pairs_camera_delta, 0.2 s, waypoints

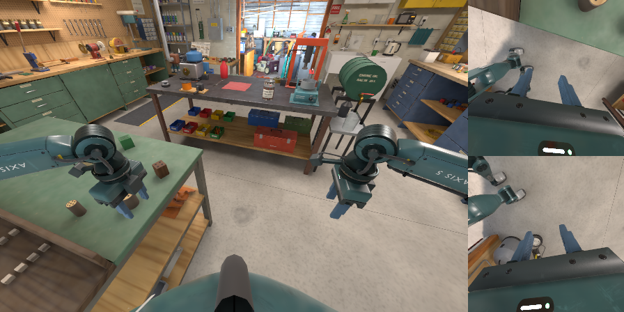R 276 135 455, 0 76 65, 26 -62 74, 52. L -271 135 457, 0 77 64, 27 -62 74, 52. Base. Head 0 40. Camera 587, 0 -77 -64

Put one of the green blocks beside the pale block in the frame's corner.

R: position x=-1 y=+0 z=+1 rotation rx=+0.7 ry=-0.1 rz=+0.1 | L: position x=+0 y=+1 z=+0 rotation rx=+0.6 ry=-0.2 rz=-0.6 | base forward=+38 left=+0 turn_left=+4.3
